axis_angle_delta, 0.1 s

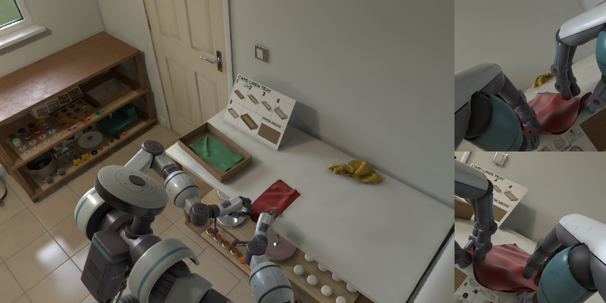R 644 -172 820, 55 30 -78, 76 22 62, 21, tips 22 35 154, 29 77 155, 6 76 155. L 627 -70 815, 57 -26 -78, -77 16 -62, 0, tips 22 -50 152, 30 -68 154, 6 -68 153. Base. Camera -128 -816 2293, 47 53 -71, 71 -70 -6

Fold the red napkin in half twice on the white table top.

right position: -0.3 -0.1 0.0; gripper: 1.1; thumb: 0.0 0.4 0.0; index: 0.0 -0.6 0.0; middle: 0.0 -0.5 0.0
left position: 0.0 0.0 0.0; rotation: -0.04 0.98 0.20 0.1; gripper: 0.0; thumb: 0.1 -1.3 -0.5; index: -0.1 1.0 -0.3; middle: 0.0 0.3 -0.1
base: 0.0 0.0 0.0
